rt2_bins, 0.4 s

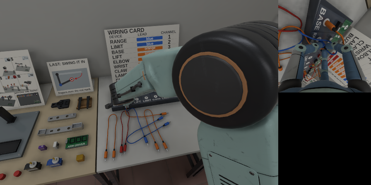R 548 167 74, 64 -10 -76, 76 -8 64, 9, tips 0 -15 144, 10 6 142, -10 6 142. Base. Camera 63 195 598, 68 -13 -72, -19 -98 0

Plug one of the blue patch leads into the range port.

0 128 128 128 128 128 128 197 128 118 132 141 136 135 115 135 135 128 128 128
